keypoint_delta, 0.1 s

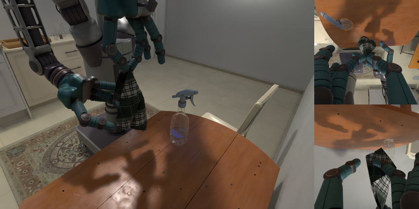R -151 400 531, 80 47 -37, 43 -1 90, 43, tips 0 -37 232, 37 164 206, 0 34 235, -37 164 206. L -92 200 573, 0 100 -1, -69 0 -73, 0, tips 0 16 232, 37 -124 232, 0 -12 236, -37 -124 232. Camera 1354, 1 53 85, 100 -2 0

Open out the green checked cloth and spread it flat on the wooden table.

R506501498499500499499501499t500500500i500500500m500500500 L500500500500500500500500500t500486494i500500500m500521490
